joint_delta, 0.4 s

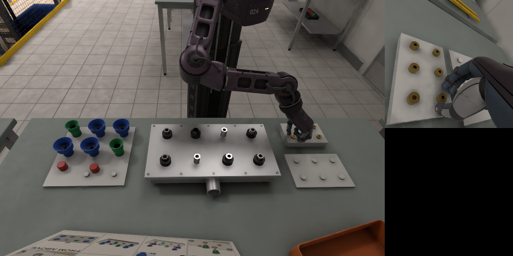R joints 47 45 -69 105 37 -55 38, 500 -110 40, 0 1 -100, 91 42 1, 22, tips 13 22 105, 20 57 106, 5 57 105, -8 34 55, -18 33 50. Torso joints 742. Base. Camera 705 -670 583, -56 38 -74, 53 85 3

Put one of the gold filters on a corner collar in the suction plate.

R495497499496491503502491t500505500i500494500m500495500r500500499l500500500 B500500500
